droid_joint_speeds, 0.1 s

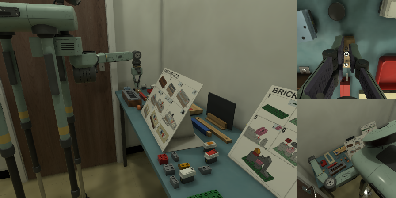R joints -91 94 88 87 86 92 94, 612 418 816, 0 0 -100, 100 0 0, 8. Torso joints 601. Base. Camera 255 -994 1184, 29 90 -32, 95 -31 -1

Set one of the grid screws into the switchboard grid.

[-0.03, 0.23, -0.22, 0.09, -0.23, 0.21, -0.11, 1.00, -0.001, 0.000, 0.000, 0.00]
